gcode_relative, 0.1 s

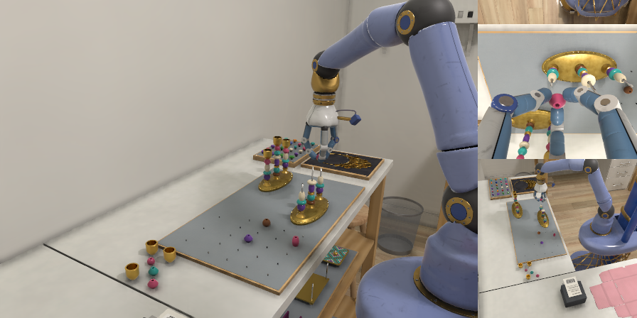R 445 -278 981, 0 0 -100, 51 86 0, 17, tips 0 -17 146, 14 8 146, -14 8 146. Base. Camera 92 715 1330, 50 -80 -33, -85 -53 0

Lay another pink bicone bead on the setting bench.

G91 G1 X4.4 Y15.6 Z4.9 A0.0 B0.0 C0.4 S2.4
